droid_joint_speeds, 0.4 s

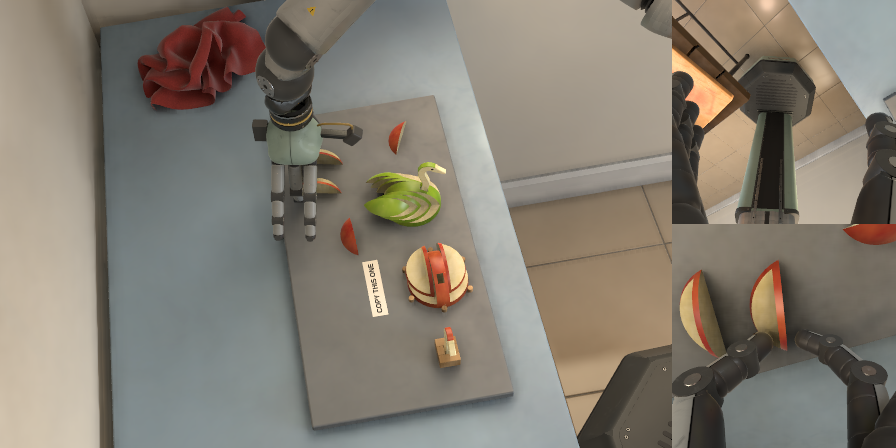R joints 15 104 -67 81 -37 23 51, 241 -737 38, 5 3 -100, 86 50 6, 17, tips 0 -18 144, 23 103 129, 0 16 147, -23 103 129. L joints 126 7 -107 95 -74 34 -93, 485 -19 333, 0 0 -100, 0 -100 0, 126, tips 0 76 145, 23 -74 147, 0 -74 147, -23 -74 147. Torso joints 783. Base. Camera 883 -119 1270, -41 -36 -84, -57 82 -8

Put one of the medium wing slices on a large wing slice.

[-0.01, 0.00, 0.01, -0.01, -0.01, 0.01, -0.02, 0.94, 0.000, 0.013, 0.002, 0.000, 0.000, 0.000, 0.000, -0.013, 0.000, 0.000, 0.000, 0.000, 0.00, 0.00, 0.00, 0.00, 0.00, 0.00, 0.00, 0.00, 0.000, 0.000, 0.000, 0.000, 0.000, 0.000, 0.000, 0.000, 0.000, 0.000, 0.000, 0.000, 0.000, 0.000, 0.000, 0.000]
